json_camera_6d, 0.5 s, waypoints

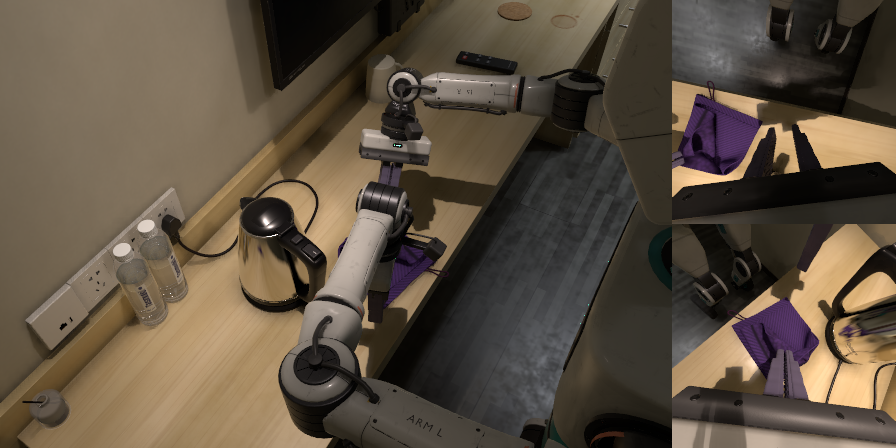R 92 -16 1223, -14 92 36, -99 -11 -11, 3. L 72 144 1070, 2 65 76, -21 74 -64, 30. Camera 1739, -5 -66 -75
{"right": {"position": [0.092, -0.016, 1.223], "rotation": [0.064, 0.376, -0.924, -0.988, -0.107, -0.112], "gripper": 0.003}, "left": {"position": [0.072, 0.144, 1.070], "rotation": [0.978, 0.140, -0.151, -0.205, 0.743, -0.638], "gripper": 0.030}}

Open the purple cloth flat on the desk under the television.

{"right": {"position": [0.092, -0.016, 1.223], "rotation": [0.064, 0.376, -0.924, -0.988, -0.108, -0.112], "gripper": 0.006}, "left": {"position": [0.073, 0.106, 1.161], "rotation": [0.941, 0.320, -0.107, -0.319, 0.737, -0.596], "gripper": 0.030}}
